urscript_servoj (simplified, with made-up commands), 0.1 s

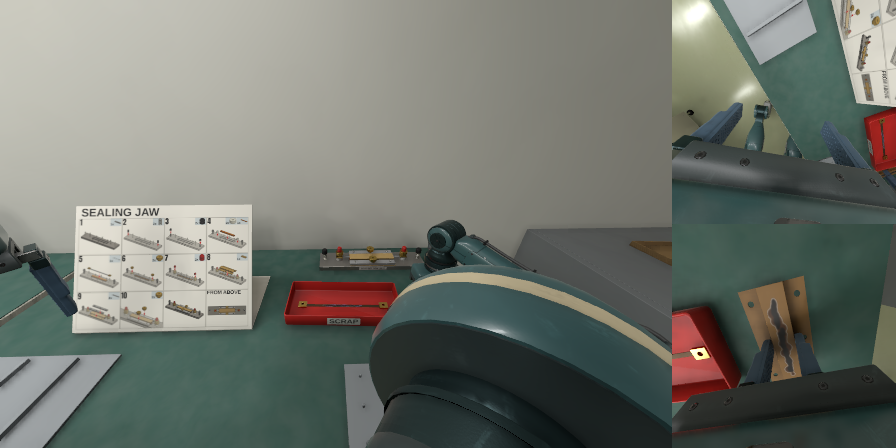R joints -54 44 65 118 68 -103 34, 160 -552 848, -1 1 -100, -76 -65 1, 31. L joints 113 17 -92 79 -69 98 -117, 479 43 1088, 0 0 -100, 0 -100 0, 110. Torso joints 353. Base. Head -51 28. Camera 86 -71 1309, 55 -69 -47, -78 -63 0
right: servoj([-0.9456, 0.7644, 1.1395, 2.0509, 1.1933, -1.8059, 0.5900])
right: rq_move(184)
left: servoj([1.9717, 0.2924, -1.6116, 1.3777, -1.2065, 1.7163, -2.0371])
left: rq_move(0)
set_torso([0.353])
set_base([0.000, 0.000, 0.0000])
set_head([-0.8952, 0.4844])

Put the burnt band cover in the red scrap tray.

right: servoj([-0.9460, 0.7640, 1.1402, 2.0508, 1.1934, -1.8060, 0.5889])
right: rq_move(203)
set_base([0.000, 0.000, -0.0002])
